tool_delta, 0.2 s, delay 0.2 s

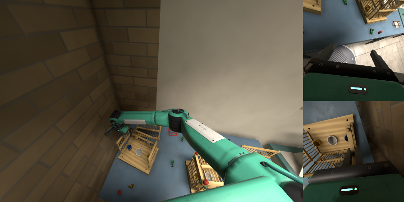R -213 689 411, 1 100 -1, -91 1 42, 11. L -25 724 -28, 60 69 41, 75 -32 -57, 110. Base. Head -10 40. Camera 892, 0 65 76, 100 0 0

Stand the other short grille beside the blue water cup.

R500500505500500500489 L500500500 B500500500
